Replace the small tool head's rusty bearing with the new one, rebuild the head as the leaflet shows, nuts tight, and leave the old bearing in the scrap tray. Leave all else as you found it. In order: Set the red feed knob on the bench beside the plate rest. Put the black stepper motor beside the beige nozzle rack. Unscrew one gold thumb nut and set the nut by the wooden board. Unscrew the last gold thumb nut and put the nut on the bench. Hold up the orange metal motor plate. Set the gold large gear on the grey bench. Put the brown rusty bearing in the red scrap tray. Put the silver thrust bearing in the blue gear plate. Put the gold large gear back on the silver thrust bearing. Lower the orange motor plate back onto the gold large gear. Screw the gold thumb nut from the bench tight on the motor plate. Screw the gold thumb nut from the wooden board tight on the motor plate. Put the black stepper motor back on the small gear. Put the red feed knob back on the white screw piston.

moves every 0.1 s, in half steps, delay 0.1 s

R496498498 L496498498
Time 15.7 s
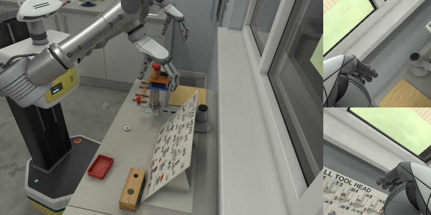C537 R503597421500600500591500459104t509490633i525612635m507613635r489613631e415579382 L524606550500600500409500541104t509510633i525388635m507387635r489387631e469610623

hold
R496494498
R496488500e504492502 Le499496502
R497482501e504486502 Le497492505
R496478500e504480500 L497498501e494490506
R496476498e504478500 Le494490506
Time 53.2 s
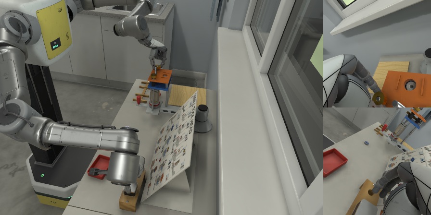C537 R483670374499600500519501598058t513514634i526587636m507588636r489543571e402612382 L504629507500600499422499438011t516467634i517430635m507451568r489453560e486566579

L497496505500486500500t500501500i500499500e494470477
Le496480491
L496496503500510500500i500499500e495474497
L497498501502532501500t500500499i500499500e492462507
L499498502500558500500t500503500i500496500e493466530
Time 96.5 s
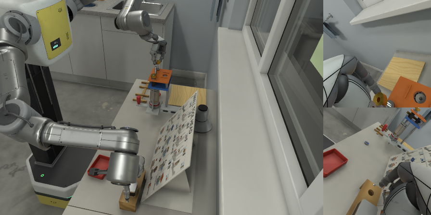C537 R483670374499600500519501598074t509490633i517612634m507547582r489543571e402612382 L504622507500600500434500425011t515469634i517431635m507451567r488453560e479538570

R498488504500506500500t501506501i500496501m500500499 L504498514500504500500t501486496
R498474504500512500500t501509500i499493501 L513496527500512500500t501486496
R497456505500522500500t502510500i500490501 L524496549500520500500t501486496
R498442508500530500500t502510500i500490500 L535496566500528500500t501486496
R500438516500536500500t501510500i500490500 L541500576498534499500t501486496
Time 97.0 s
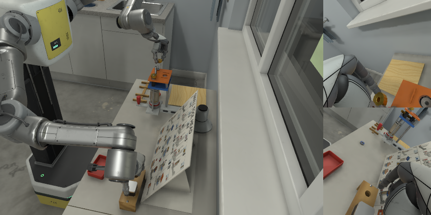C537 R483666374499600500527501596060t510500634i516604636m507547580r489543571e399610380 L507622512500600500428500431011t515469634i517431635m507451567r488453560e479538577

R503442529500538500500t502510500i500490500 L541504576498538499500t501486496e492508596
R504450543501538498500t502511500i500490500 L540514569500538500500t501486496e492514588
R506458553501538498500t502511500i500490500 L540522562500538500500t501486496e492522579
R507464560501540498500t502510501i500490500 L538536552498538499500t501486496e495532570
R508466566501540498500t501509501i500489500 L535548546498538499500t501486496
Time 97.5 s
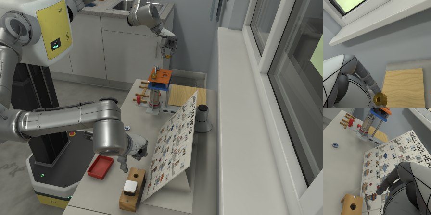C537 R484652382499600499557501582035t513516634i516588636m507547580r489543571e387607375 L518624530499600501409500458011t515469634i517431635m507451567r488453560e477541601

R508466566501538498500t499500500i500497500 L530558537498538499500t501486496
R508468566501538498500t500496500i500499500 L529568527498538499500t501486496
R510466566501538498500t500499500i500497500 L528580519498538499500t501486496
R510466566500538500500t501504500 L526586516498538499500t501486496e507560522
R509466568500540500500t500506499i500494499 L525590513496536498500t501486496e506560519
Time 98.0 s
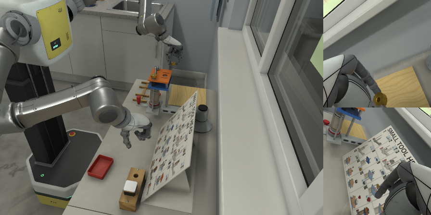C537 R487644398499600500582501557028t513519634i516580636m507547580r489543571e382605373 L527640538499600501400499491011t515469634i517431635m507451567r488453560e477553614

R507466567501540498500t500501500i499499500 L524588510496536498500t501486496
R508466566501538498500t500501500 L523588512496538498500t501486496
R508466566501538498500i500501500 L521588511498538499500t501486496
R508468566500538500500 L518584509498534499500t501486496e504560505
R510466566500538500500 L513578505496532498500t501486496e504558502
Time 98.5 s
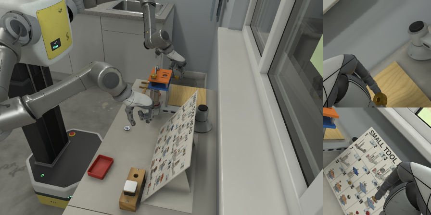C537 R489635415499600500597501525022t514524634i516577636m507547580r489543571e387607375 L533664541499600501403499524011t515469634i517431635m507451567r488453560e478568618

R510466566500540500500 L509572505496530498500t501486496e503556499
R508466566500540500500 L504568502498528499500t501486496
R508466566498538499500 L500556500498522499500t501486496
R508466566498538499500 L500542500497516501500t501486496
R508466566500538500500 L500524500498510499500t501486496
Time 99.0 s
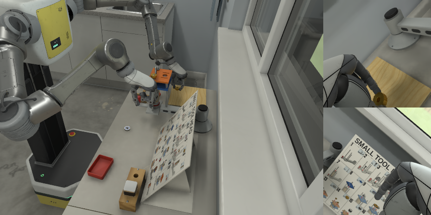C537 R492627432500600500599500490021t514524634i517577635m507547580r489543571e403610382 L536682542500600501412499548011t515469634i517431635m507451567r488453560e479580618

R508466566499538502500e589472541 L497508501498504499500t501486496
R507468567499538502500e586446534 Lt501486496
R507470567499538502500e582434537 L498496499t501486496
R507476567500538500500e579436547 Lt501486496
R509480568500538500500e577438552 L498498499t501486496
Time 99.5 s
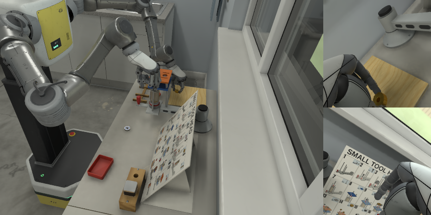C537 R495619449500600500590500456021t514524634i517577635m507547580r489543571e424602392 L536686542500600500415500552011t515469634i517431635m507451567r488453560e478584618

R508484570500538500500e573422555 Lt501486496
R508488570500538500500e568398556 Lt501486496
R505490571500538500500e563392561 Lt501486496
R505492571502540501500e556398570 Lt501486496
R505494571502540501500e553414583 Lt501486496
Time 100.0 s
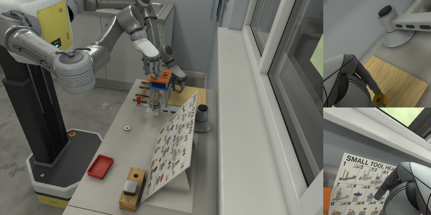C537 R498616467500600500569500428021t514524634i517577635m507547580r489543571e442579406 L536686542500600500415500552011t515469634i517431635m507451567r488453560e478584618

R506496569500538500500e547428586 Lt501486496
R507500563500536500500e541446585 Lt501486496
R504512552500534500500e532466576 Lt501486496
R500516534501528498500e521480554 Lt501486496
R497520514501520498500e511490531 Lt501486496
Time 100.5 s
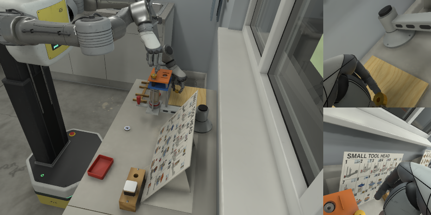C537 R500617484499600499541500409021t514524634i517577635m507547580r489543571e454562427 L536686542500600500415500552011t515469634i517431635m507451567r488453560e478584618

R497516501500512500500e505500512 Lt501486496
Re503504506 Lt501486496
Lt501486496
R496498498 Lt501486496
Lt501486496
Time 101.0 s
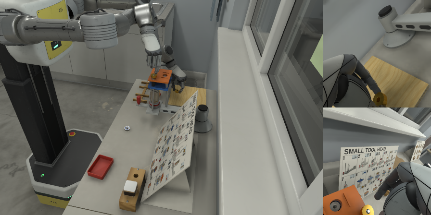C537 R500621486500600499532499405021t514524634i517577635m507547580r489543571e455561431 L536686542500600500415500552011t515469634i517431635m507451567r488453560e478584618

Lt501486496
Lt501486496
R497500494 L497498496t501486496
L498498495t501486496
R496498495 Lt501486496
Lt501486496
Lt501486496
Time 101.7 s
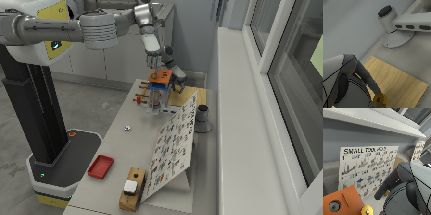C537 R500621485500600499532499405021t514524634i517577635m507547580r489543571e455561430 L536686541500600500415500552011t515469634i517431635m507451567r488453560e479584618

Lt501486496
R496510498e501498503 L496504498t501486496
R496528498e500490504 L496516498t501486496
R498536499503500499500e502488510 L496526498t501486496
R498534499t500501500e500482509 L497530501t501486496
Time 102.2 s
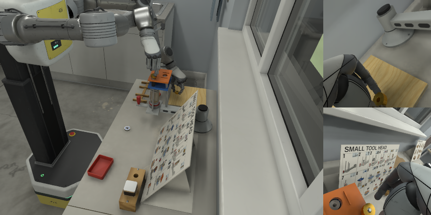C537 R500625485500600499532499405021t514524634i517577635m507547580r489543571e455559431 L536688541500600500415500552011t515469634i517431635m507451567r488453560e479585618

R498522499t501505500i500497500e501480512 L497524501t501486496
Ri500496500e500482509 L496518500t501488496i502513496
Rt501505500i500496500 L498508499t500494499i500506499
Rt501504500i500496500 Lt500500501i500499500
Rt500501500i499496500 Lt500501500
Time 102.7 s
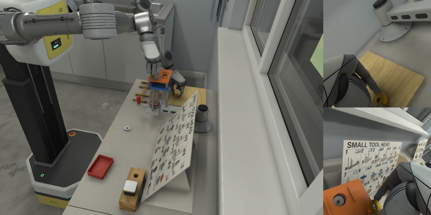C537 R500629485500600500532500405015t515529634i517573635m507547580r489543571e455555433 L536694541500600500415500552012t515469634i517431635m507451567r488453560e478591617

Rt500499500i500496500
Rt500501500i500499500 Lt500500499i500499500
Rt501508498i501495498m500500499r500500499 Lt500502500i500498500
Rt501513497i501491497m500500496r500500497 Lt499506500i500494500m500501502r500501502
Rt501512497 Lt499509500i500491500m500501506r501502506
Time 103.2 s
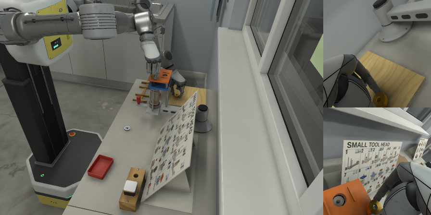C537 R500629485500600500532500405013t515530634i517570635m507547579r489543571e455555432 L536694541500600500415500552015t515472634i517428635m507451567r488453560e478591617

Rt501511497i501491498m500500497r500500497 Lm500500507r501503507
Rt500511497m500500497r500500497 Lm500500507r500502507
Rt501511497m500500497r500500497 Lm500500506r500501505
Rt501511497i502490497m500500497r500501497 Lm500501505
Rt501511497m500500497r500501497 Lr500500502
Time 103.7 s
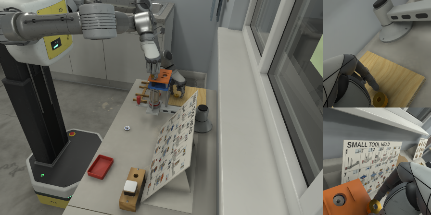C537 R500629485500600500532500405012t515531634i516570635m507547574r489543565e455555432 L536694541500600500415500552027t514480634i517419635m507453578r489456570e478591617

Rt501512497m500500497r500501497 Lm500500502
Rt501512497i501489497m500500497r500501497
Rt501512497m500500497
R498498499500484500500t501513497m500501498r500501498e494478499
R496498498500460500500t501513497m500501498r500502499e486464488
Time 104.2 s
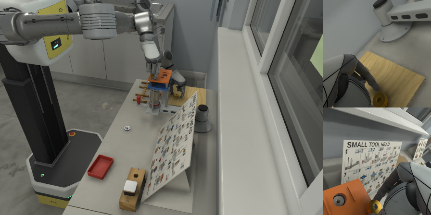C537 R500629485500600500533500405012t515531634i516570635m507547569r489545561e455555432 L536694541500600500415500552027t514480634i517419635m507453580r489456571e478591617

R496498498500430500500t501513497i502488497m500501499r500501499
R497498496500404500500t501513496
R497498496503388499500t500513496i502486496 L497490496
R497498496503384499500t501514496 L497478496
R496498498503382499500t500514496 L498464499
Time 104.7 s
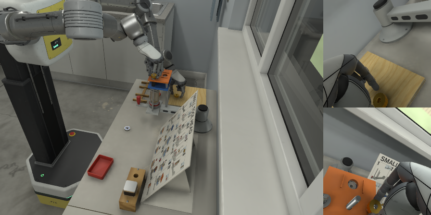C537 R500629485499600500589501454012t515531634i516570635m507548568r489547560e448551420 L536692541500600500415500552027t514480634i517419635m507453580r489456571e478590617

R496498498503382499500t500514496e438518413 L497456501
R496498498503384499500t500514496 L498458499
R496500498503384499500t500514496e455482458 L497468501
R496498498504396500500t500513496 L497480501
R496498498504418500500t500513497
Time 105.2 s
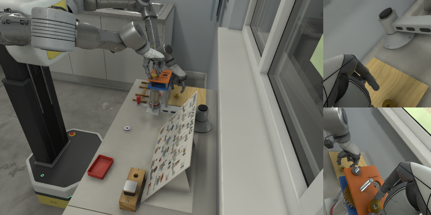C537 R500629485500600498585501553012t516532634i516570635m507548568r489546560e434551401 L536683541500600500415500552027t514480634i517419635m507453580r489456571e478583619

R498498499504432502500t500512497
R501498498502436501500t500513497e514494516
R500498500500432500500t500513497e522564493
R496498498500424500500t500514496e526608485 L498498499
R496500498501418503500t500514496
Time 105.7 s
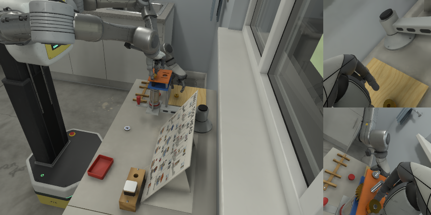C537 R500629485501600499536501593012t515531634i516570635m507548568r489546560e434548402 L535683541500600500415500552027t514480634i517419635m507453580r489456571e478582619

R496498500501404503500t500513496
R497498501499390502500t500513496
R497498501499384502500t500513497e572552586
R497498501499386502500t499513497
R496498500499400502500t499513496e560518595
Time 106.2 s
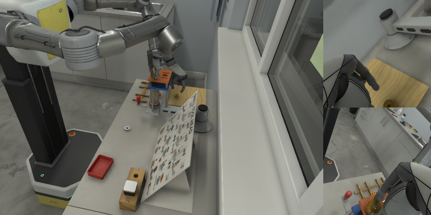C537 R500628485501600500448500586012t515532634i516570635m507548568r489546560e445567411 L536683541500600500415500552027t514480634i517419635m507453580r489456571e478582619

R496498500496420503500t500509498i502490498e544504583
R496498500496452503500t500503499i500498499
Rt500501500i500501500
Rt500500499
R496498498498506499500i500501500
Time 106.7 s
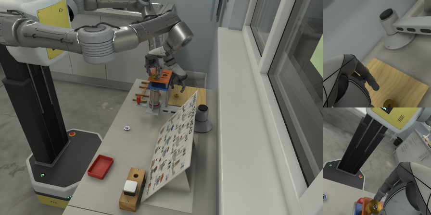C537 R500628485500600501415500552014t515530634i516571635m507548568r489546560e454569425 L536683541500600500415500552027t514480634i517419635m507453580r489456571e478582619

R496498498498526499500t500500499i500502500
R496498498498552499500t500498500i500503500e481494463 L498498499
R496498498500582500500
R497498496500606500500i500501500e449476421
R497498494502616501500t500499500m500499505r500498504
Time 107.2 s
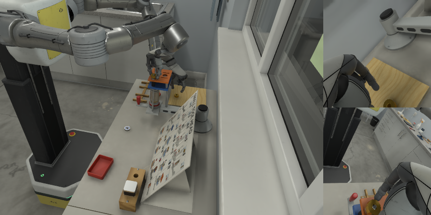C537 R500629486500600499445501584018t515528634i516574635m507548568r489546560e450567417 L536683541500600500415500552027t514480634i517419635m507453580r489456571e478582619

R496498495503614499500i500501500m500498508r500497507e436450428
R496498498502604496500m500498508r500497507
R498498499502594496500m500498504r500499506
R497496501502584496500m500500502r500500504e470410502
R497496501502574496500m500500502
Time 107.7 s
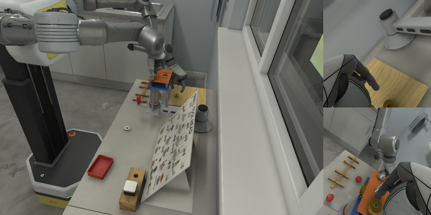C537 R500629485499600499535501594017t515527634i517574635m507546576r489543569e435553402 L536683541500600500415500552027t514480634i517419635m507453580r489456571e478582619

R494498503501566498500e488474501
R492500502503562499500m500501502r500500501e493548471
R496502498501578498500e503588465
R500500496499600497500m500501502r500500501
R500498500499614497500
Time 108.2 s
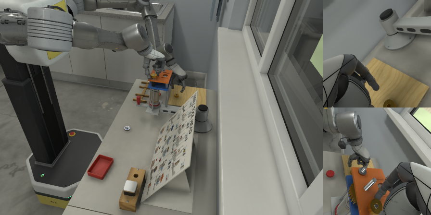C537 R499629485498600500585502552018t515527634i516575635m507547579r489543571e432551400 L536683541500600500415500552027t514480634i517419635m507453580r489456571e478582619

R498496504499616497500e553518553
R497498505499616497500
R498498504496616498500e567492592
R500498500496618500500e565478607
R498496499496618500500
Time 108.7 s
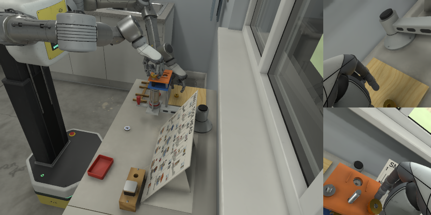C537 R500629485500600502588501453018t515527634i516575635m507547580r489543571e444556412 L536683541500600500415500552027t514480634i517419635m507453580r489456571e478582619

R497496501496606500500e546486597
R495498502495590502500e530462593
R496496500496558503500e517462570
R496494498497526501500
hold
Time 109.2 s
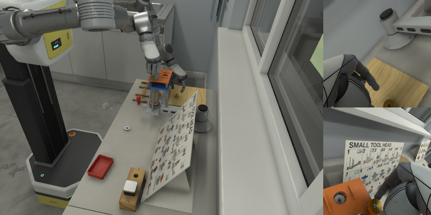C537 R500629486500600501532501405018t515527634i516575635m507547580r489543571e454549434 L536683541500600500415500552027t514480634i517419635m507453580r489456571e478582619

Rt500499500
Rt500502500i500497500
Rt501503500i500496500
Ri500496500
Rt501503500i500496500
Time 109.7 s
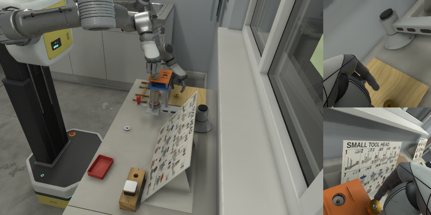C537 R500628485500600500532500405015t515529634i516573635m507547580r489543571e454548435 L536683541500600500415500552027t514480634i517419635m507453580r489456571e478582619

Rt500502501i500496500
Rt500502501i500501500
Rt500502499i500496499
Rt500508498i501491498m500500497r500500497
Rt501512496i502486496
Rt501512496m500500496r500500497
Rt501513496i502486496m500500497r500500497
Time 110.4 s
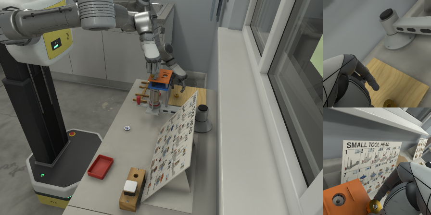C537 R500628485500600500532500405011t515531634i516570635m507547578r489543569e454548435 L536683541500600500415500552027t514480634i517419635m507453580r489456571e478582619

Rt501513497m500500497r500500497
Rt501513497m500500497r500500497
Rt501513497m500500497r500501497
Rt501513496m500500497r500501497
R498498499500484500500t501513497m500500497r500501497
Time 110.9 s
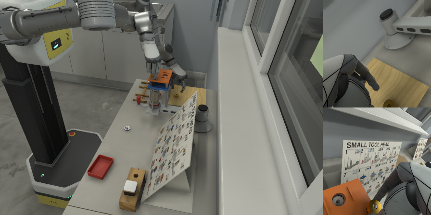C537 R500628485500600500531500405011t515531634i516570635m507547573r489544564e454548435 L536683541500600500415500552027t514480634i517419635m507453580r489456571e478582619

R498498499500460500500t500513497m500500497
R496498498500430500500t500513497m500501497r500501498e479496450
R496498498503402499500t500513497
R496500498503388499500t500513496r500502499e454504408
R496500498503384499500t500513496
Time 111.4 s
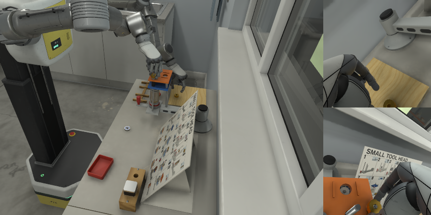C537 R500628485499600500571500429011t515531634i516570635m507548568r489545561e450547425 L536683541500600500415500552027t514480634i517419635m507453580r489456571e478582619

R496500498500382500500t500513496e441514403
R496498498503382499500t500513497
R496500498503384499500t500513497e444504430
R496500498504384502500t500513497
R496500498504402502500t500513496e475454496
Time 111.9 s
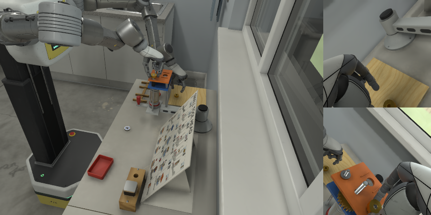C537 R500628485499600499597501526011t515532634i516570635m507548568r489547560e435549404 L536683541500600500415500552027t514480634i517419635m507453580r489456571e478582619

R498498499504426500500t500512497i502485496
R498498499503444499500t500512497
R499498497502450501500t500512497e510462532
R501500498500448500500t500512497e515518506
R499500502500438500500t500512497e521590473
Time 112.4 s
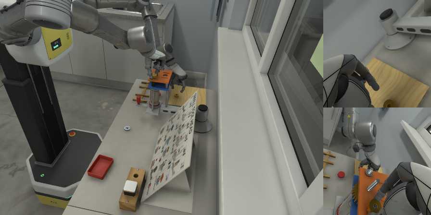C537 R500628485500600500559501580011t516532634i516570635m507548568r489547560e432536407 L536683541500600500415500552027t514480634i517419635m507453580r489456571e478582619

R496500500499428502500t500513496e526636464
R497500496501418503500t500514496i502487496
R496500498501402503500t500514496
R496498500501388503500t500512497
R497498501499382502500t500512497e570556585
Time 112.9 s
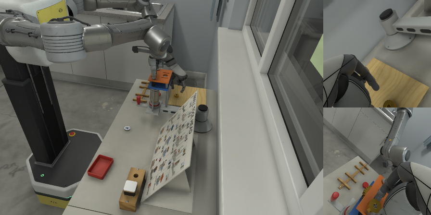C537 R500628485501600500495501600011t516532634i516570635m508548568r489547560e439561404 L536683541500600500415500552027t514480634i517419635m507453580r489456571e478582619

R497500501499388502500t500512497
R496498500499400502500t500512497e557518594
R496498500496422503500t500508498i502491498e543502582
R496498500496456503500t500502500i500498500
R496498498497484501500t500500499i500501500
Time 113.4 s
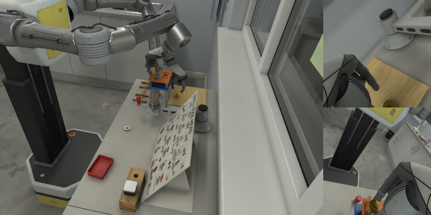C537 R500628485500600501418500558012t515531634i516569635m508548568r489547560e453568423 L536683541500600500415500552027t514480634i517419635m507453580r489456571e478582619

Rt500500499
R496500498497508501500i500501500
R498500499497530501500t500499500i500501500
R496498498498556499500t500497500i500504500e479492459
R497498496501584498500i500503500
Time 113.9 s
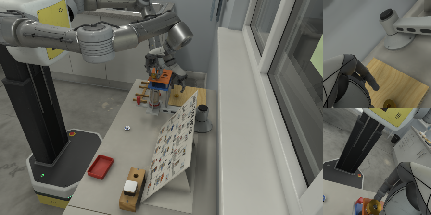C537 R500628485500600500419500559015t515529634i516571635m507548568r489547560e453568424 L536683541500600500415500552027t514480634i517419635m507453580r489456571e478582619

R496498495501606498500m500500501r500499501e445474416
R496496495501616498500i500501500m500499506r500498505
R497496496503614499500t500500501r500497507e438442433
R496498498503604499500m499500507r500498507
R498496499502594496500m499500506r500499506
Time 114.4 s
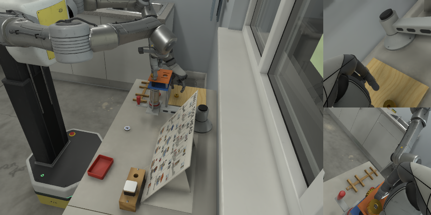C537 R500629485499600498496502600019t515526634i516575635m508547573r489544565e440558405 L536683541500600500415500552027t514480634i517419635m507453580r489456571e478582619

R497496501502580496500m500500502e470406509
R497496501502568496500m500500502e481402531
R497498501501558498500m500500502e489426533
R492498502501554498500
R493500501501560498500m500500502
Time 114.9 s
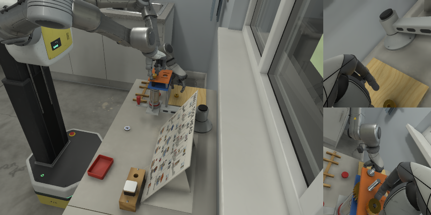C537 R500628485499600499560501580018t515526635i516575635m507547578r489543571e433536408 L536683541500600500415500552027t514480634i517419635m507453580r489456571e478582619

R495500497501580498500
R499498497501600498500e524550497
R500496500502612496500
R500498504499616497500e555506563
R498500504498616499500
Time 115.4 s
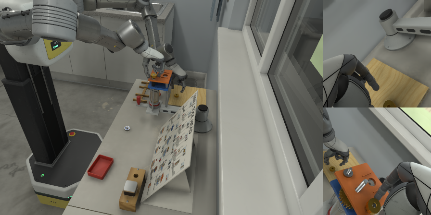C537 R500628485499600501599501516018t515526635i516575635m507547580r489543571e436546405 L536683541500600500415500552027t514480634i517419635m507453580r489456571e478582619

R498498504496616500500e563486604
R497498501496616500500
R496496500496614500500e551494604
R496498500496600503500
R496496500496580503500
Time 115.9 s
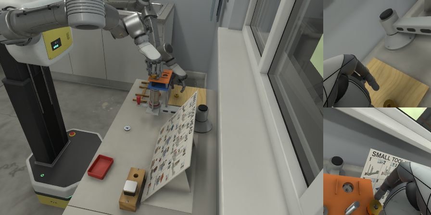C537 R500628485501600502564501423018t515526635i516575635m507547580r489543571e449544428 L536683541500600500415500552027t514480634i517419635m507453580r489456571e478582619

R496498500496546503500
hold
hold
Rt501503500i500498500
Rt501506500i500495500
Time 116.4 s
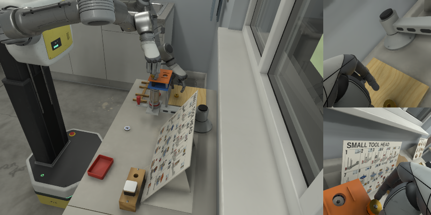C537 R500628485500600500531500405018t515526635i516575635m507547580r489543571e453545437 L536683541500600500415500552027t514480634i517419635m507453580r489456571e478582619

Rt501506500
Rt501505500i500495500
Rt500502499i500498499
Rt501507498i501493498m500500499r500500499
Rt501512496i502488496m500500497r500500497
Rt501515496i502486496m500500496
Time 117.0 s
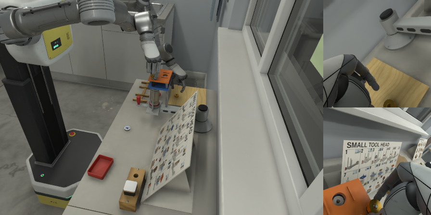C537 R500628485500600500532500405011t515532634i517571635m507547579r489544570e453545437 L536683541500600500415500552027t514480634i517419635m507453580r489456571e478582619

R496498498501494498500t501514496r500500497
R496498498501474498500t501514496m500500497r500500497
R497498496500450500500t501514496m500500497r500500497e486494467
R499498497500420500500t501514496m500500497r500501497
R499498497500396500500t501514496m500500497r500501497
